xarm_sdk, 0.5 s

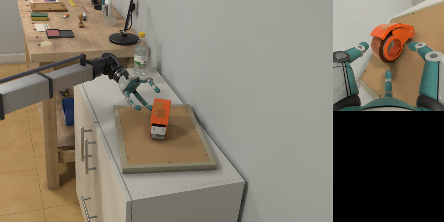R 866 209 109, 48 -80 -35, -54 4 -84, 99, tips 0 -58 147, 50 29 147, -50 29 147. Camera 345 -1273 924, 33 82 -48, 94 -34 8
arm.set_servo_cartesian([865.9, 208.8, 108.8, -112.5, -24.2, -139.2])
arm.set_gripper_position(593)
arm.move_thumb(0.0, -57.6, 146.5)
arm.move_index(49.9, 28.8, 146.8)
arm.move_middle(-49.7, 28.6, 146.8)

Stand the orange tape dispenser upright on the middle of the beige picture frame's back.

arm.set_servo_cartesian([866.0, 208.9, 171.1, -111.5, -24.4, -139.6])
arm.set_gripper_position(594)
arm.move_thumb(0.0, -57.9, 146.5)
arm.move_index(50.3, 28.9, 146.8)
arm.move_middle(-50.1, 28.7, 146.8)
